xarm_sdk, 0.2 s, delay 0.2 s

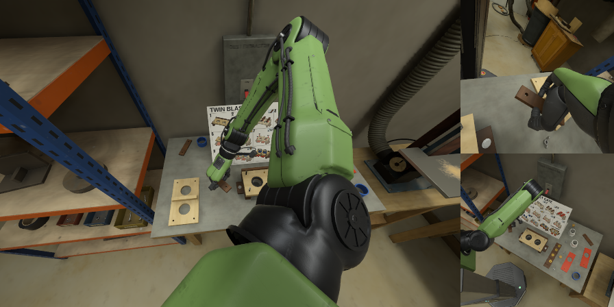R 328 -255 107, 1 1 -100, 3 100 1, 14, tips 17 26 107, 17 66 108, 7 44 63, -10 42 57. Base. Head -49 52. Camera 100 -57 683, 41 -47 -78, -75 -66 0
arm.set_servo_cartesian([328.3, -255.2, 107.4, 179.6, 0.3, 178.2])
arm.set_gripper_position(127)
arm.move_thumb(17.2, 25.8, 106.8)
arm.move_index(17.3, 66.0, 108.2)
arm.move_middle(6.5, 44.3, 63.0)
arm.move_ring(-10.1, 42.3, 56.5)
base.move(0.0, 0.0, 0.0)
head.move(-48.7, 51.6)

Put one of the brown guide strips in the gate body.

arm.set_servo_cartesian([343.0, -273.5, 104.3, 179.2, 0.7, 170.4])
arm.set_gripper_position(0)
arm.move_thumb(17.0, 29.0, 105.3)
arm.move_index(18.4, 59.7, 105.9)
arm.move_middle(6.5, 44.3, 62.9)
arm.move_ring(-10.0, 42.3, 56.5)
